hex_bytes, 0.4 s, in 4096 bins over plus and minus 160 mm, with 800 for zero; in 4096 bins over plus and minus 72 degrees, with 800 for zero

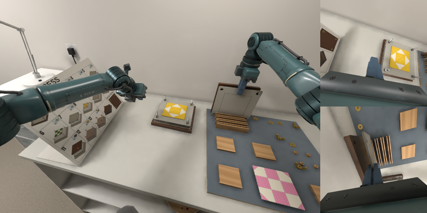R 357 335 543, 0 100 0, -25 0 -97, 4. L -91 368 544, 23 76 60, 96 -9 -25, 0. Base. Head -12 38. Camera 509, 0 61 79, 100 0 0

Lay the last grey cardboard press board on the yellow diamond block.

7FD80475B800800800FFF800800800800800800FFF800800800800800
